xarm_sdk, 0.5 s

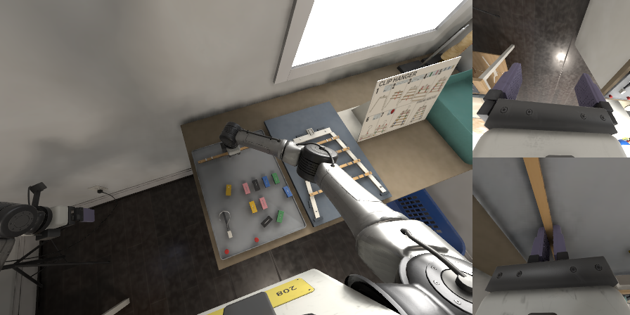R 542 -101 17, 0 0 -100, -100 -2 0, 11. L 386 471 211, 0 0 -100, 0 -100 0, 94. Base. Head -18 69. Camera 213 -17 800, 35 -11 -93, -31 -95 0
right.set_servo_cartesian([541.7, -101.2, 17.1, -179.9, 0.1, -89.1])
right.set_gripper_position(98)
left.set_servo_cartesian([386.1, 471.5, 210.9, -180.0, 0.0, 0.0])
left.set_gripper_position(850)
base.move(0.0, 0.0, 0.0)
head.move(-18.0, 68.7)

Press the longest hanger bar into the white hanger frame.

right.set_servo_cartesian([534.4, -108.8, 49.8, -179.8, 0.1, -89.0])
right.set_gripper_position(0)
base.move(0.0, -0.1, 0.0)
